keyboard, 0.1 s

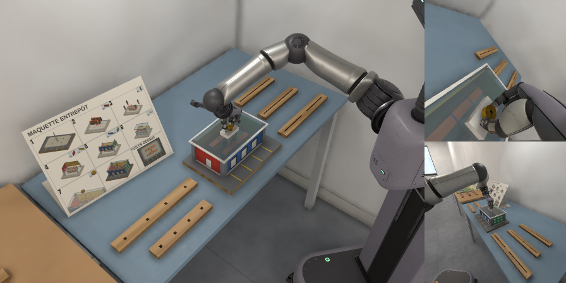R 50 942 1057, 0 100 -1, 64 1 77, 11, tips 12 23 104, 13 56 105, 6 37 53, -8 36 47. Base. Camera 1809, -1 69 72, 100 1 0

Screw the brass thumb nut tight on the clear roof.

> x11 thumb 0 -3 1 index 0 3 1
